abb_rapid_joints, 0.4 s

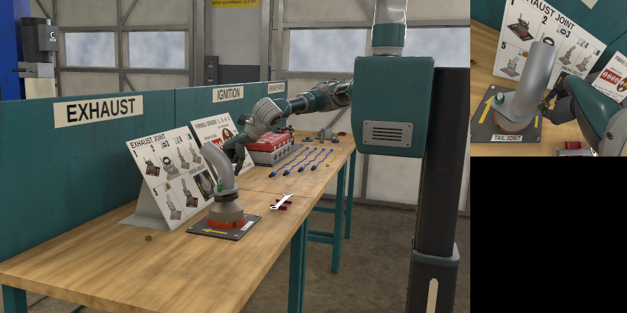R joints 74 57 -90 126 -142 78 -86, 497 -150 166, 3 11 -99, 96 -29 0, 4, tips 14 33 124, 16 61 125, 6 44 71, -10 40 63, -22 39 57. Torso joints 801. Base. Camera -4 1110 491, 36 -91 -20, -93 -37 2
MoveAbsJ [74.3,57.4,-89.9,125.6,-141.9,77.9,-86.3], vmax, fine, tool0;
g_MoveTo 4.1;
Set_thumb [14.1,33.0,123.8];
Set_index [15.8,60.6,125.0];
Set_middle [6.1,43.5,70.7];
Set_ring [-10.0,40.3,62.9];
Set_little [-21.6,39.4,56.8];
Set_torso [800.6];
Set_base [0.0,0.0,0.0];

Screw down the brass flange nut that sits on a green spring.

MoveAbsJ [72.8,47.0,-86.1,120.3,-136.2,101.8,-60.4], vmax, fine, tool0;
g_MoveTo 0.0;
Set_thumb [17.3,46.7,120.1];
Set_index [17.8,48.0,120.8];
Set_middle [6.1,43.6,66.6];
Set_ring [-9.9,42.0,59.6];
Set_little [-21.0,40.6,53.7];
